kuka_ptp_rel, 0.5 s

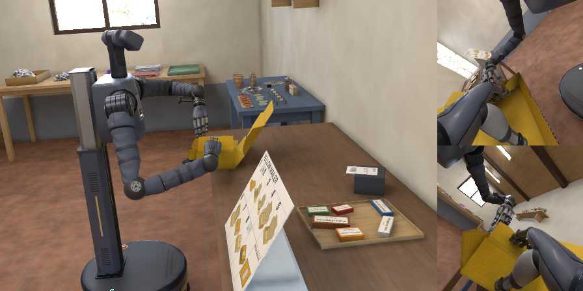R joints 6 29 -13 104 -66 65 103, 427 -78 853, 10 78 -61, 7 61 79, 83, tips 15 -2 125, 21 96 125, 4 96 126, -13 96 122, -28 96 107. L joints 67 60 -73 126 100 -56 -40, 384 107 903, 9 -12 -99, 11 99 -11, 95, tips 16 8 124, 21 -101 126, 4 -104 125, -12 -105 122, -28 -100 105. Torso joints 631. Base. Camera 386 -2010 1517, 4 95 -31, 100 -6 -6

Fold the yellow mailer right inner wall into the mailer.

R: PTP_REL {A1 0.04, A2 -0.02, A3 0.00, A4 -0.13, A5 0.04, A6 0.06, A7 -0.05}
R: GRIP(81.9)
R: SET_middle({middle_x -1.1, middle_y -0.9, middle_z 0.3})
L: PTP_REL {A1 -14.43, A2 10.32, A3 1.30, A4 7.38, A5 4.51, A6 23.26, A7 -8.75}
L: GRIP(50.7)
L: SET_thumb({thumb_x 0.0, thumb_y -16.0, thumb_z 0.3})
L: SET_index({index_x -0.2, index_y 19.0, index_z 0.0})
L: SET_middle({middle_x 0.1, middle_y 18.6, middle_z 0.0})
L: SET_ring({ring_x 0.0, ring_y 18.1, ring_z 0.1})
L: SET_little({little_x 0.4, little_y 18.2, little_z 4.0})
